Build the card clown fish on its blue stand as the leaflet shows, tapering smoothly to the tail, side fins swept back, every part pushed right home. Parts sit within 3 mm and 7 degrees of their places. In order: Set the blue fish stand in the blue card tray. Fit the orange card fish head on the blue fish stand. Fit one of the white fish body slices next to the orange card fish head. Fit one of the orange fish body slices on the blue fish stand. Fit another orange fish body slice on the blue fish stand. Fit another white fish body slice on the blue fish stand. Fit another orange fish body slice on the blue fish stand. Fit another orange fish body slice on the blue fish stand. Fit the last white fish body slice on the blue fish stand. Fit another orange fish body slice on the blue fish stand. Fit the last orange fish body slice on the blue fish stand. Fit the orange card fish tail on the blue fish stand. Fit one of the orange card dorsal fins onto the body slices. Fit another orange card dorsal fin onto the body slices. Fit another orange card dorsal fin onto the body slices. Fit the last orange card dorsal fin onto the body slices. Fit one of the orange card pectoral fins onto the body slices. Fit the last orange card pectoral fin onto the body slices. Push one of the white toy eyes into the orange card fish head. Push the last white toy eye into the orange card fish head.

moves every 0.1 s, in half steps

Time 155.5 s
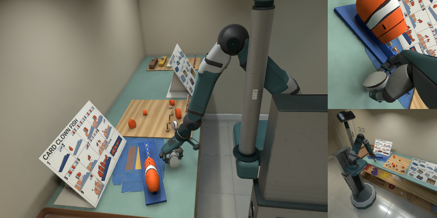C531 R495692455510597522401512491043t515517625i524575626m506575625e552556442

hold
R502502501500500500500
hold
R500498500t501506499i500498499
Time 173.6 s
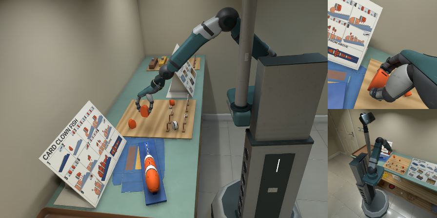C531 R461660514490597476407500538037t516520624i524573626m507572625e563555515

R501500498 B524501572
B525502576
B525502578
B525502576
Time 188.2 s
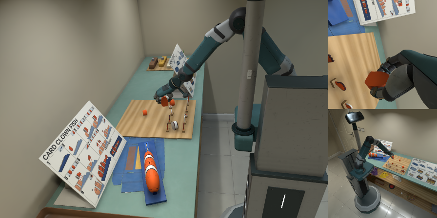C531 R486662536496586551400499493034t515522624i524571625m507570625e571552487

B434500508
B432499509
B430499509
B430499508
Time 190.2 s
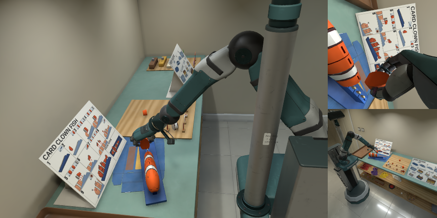C531 R465663454494585552401499489034t515522624i524571625m507570625e551552404

R509546531504502500500t502514497
R504562513
R504560502
R501544498
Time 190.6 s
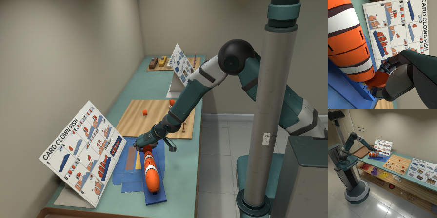C531 R466675456494585553401500489034t516522624i524571625m507570625e546558408

R502524496
hold
hold
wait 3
R500504496
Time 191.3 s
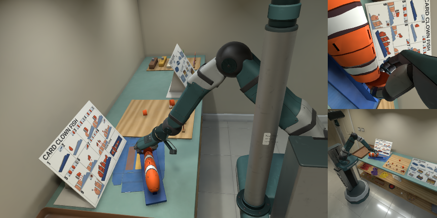C531 R466677456494585553401500489034t516522624i524571625m507570625e544560409

R502506492500498500500
R502508492
R501510494
R502512496
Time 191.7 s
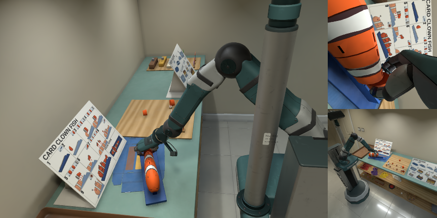C531 R466678454493585553401500488034t516522624i524571625m507570625e544561409

R501512498
R501512498
R501512498
R500512500
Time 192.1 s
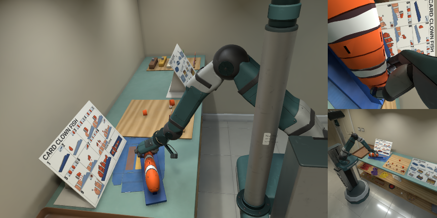C531 R466681454493585553401500488034t516522624i524571625m507570625e542562410

R500512500
R500510500
hold
R500500500
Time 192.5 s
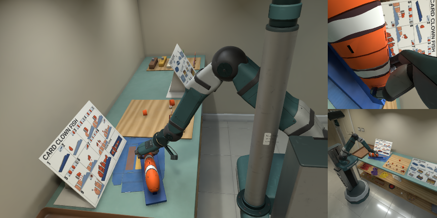C531 R466682454493585553401499488034t516522624i524571625m507570625e542563410

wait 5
Rt501507498i499496499m500497499
Rt500501500i500499500m500499500
Rt500498500i500502500m500502500
R500500500t500496500i500504500m500504500
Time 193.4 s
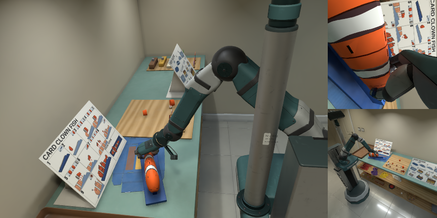C531 R466682454493585553401500488037t516520624i524573625m507572625e542563410

Rt500492500i500510500m500510500
Rt500480500i500520500m500521500
Rt500478500i500520500m500524500
Rt500483500i500514500m500517500
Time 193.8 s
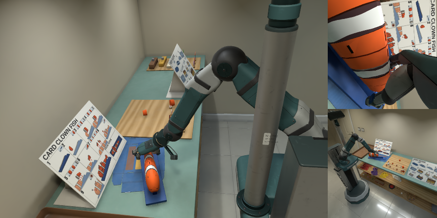C531 R466683454493585553401500488080t516499625i524594626m507595625e542563410

Ri500508500
hold
hold
hold
R500488500
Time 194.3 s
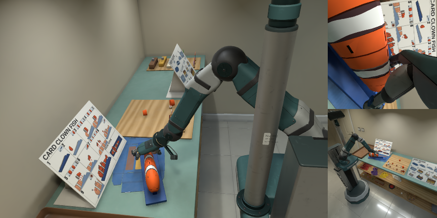C531 R466682454493585553401500488090t516494624i524599626m507599625e542563410

R501466498
R507450513497506501500
R519450543487520503500
R530464578479536505500
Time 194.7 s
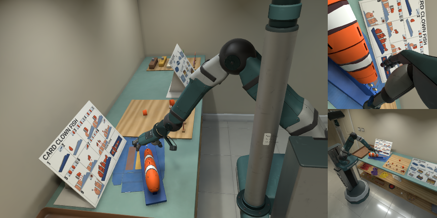C531 R469673460497588548400498498090t516494624i524599626m507599625e547558409

R540488603473548509500
R547504616472552511500
R550508622472554511500
R551510625474554511500
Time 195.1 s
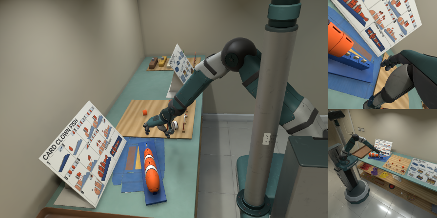C531 R479674484505596528408494538090t516494624i524599626m507599625e551561419

R555512622475554514500
R557514621475554514500
R559516622475554514500
R557518618479552514500
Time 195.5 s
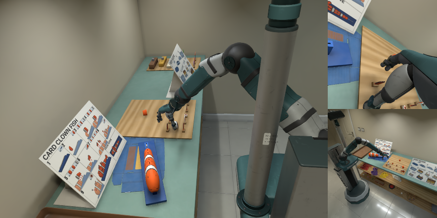C531 R490677508502600507431496573090t516494624i524599626m507599625e554568432

R549520606482546513500
R540520585486536511500
R530522560491526509500
R519520537495516506500
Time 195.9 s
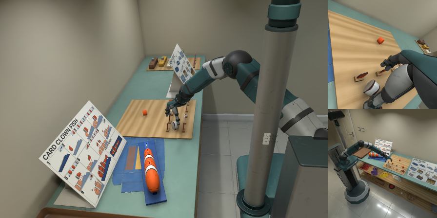C531 R497682524495600497451500587090t516494624i524599626m507599625e557577441

R512510517
R504502504
hold
hold
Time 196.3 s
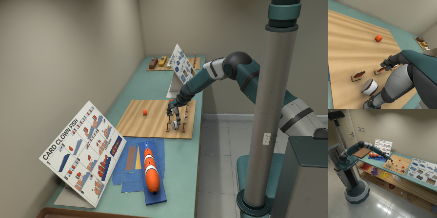C531 R498682525494600497453500588090t516494624i524599626m507599625e557579443

R501502498500500500500t500511500i500490500m500489500
R502506496t500512500i500489500m500488500
R503508495t499510499i500491499m500488500
R504510497500502500500t499510499i500491499m500489500
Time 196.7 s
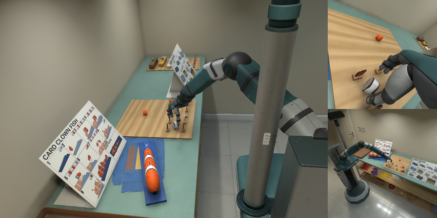C531 R499684524494600497453500588065t515507624i524588625m507586625e557579443

R504520497t500504500i500496500m500495500
R501534498t500505500i500494500m500495500
R498538499500500500500t500503500i500498500m500499500
R500534500t500512499i499494500m500494499
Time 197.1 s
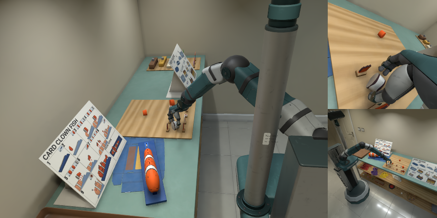C531 R499691524494600497453500588053t515513624i524581625m507580625e556583444

R500518500t500503500i500498500m500498500
R501506498t501510499i499493499m500494499
Rt500496501i500501500m500502501
Ri500502500
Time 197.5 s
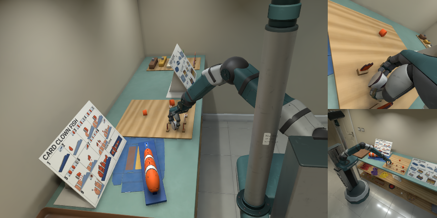C531 R499692524494600497453500588044t515518624i523578625m507577625e556584445

Rt500503500i500496500m500496500
Rt500505500i500495500m500495500
Rt500505500m500494500
Rt500504500i500496500m500495500
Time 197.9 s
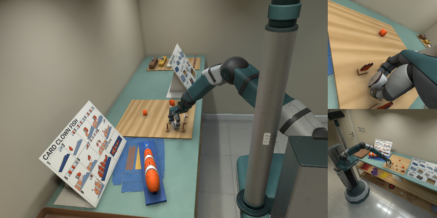C531 R499692524494600497453500588037t515521625i523574625m507572626e556584445

Rt500504500i500496500m500495500
Rt500504500i500496500m500495500
Rt500499500i500496500m500498500
Rt500503499i501500500
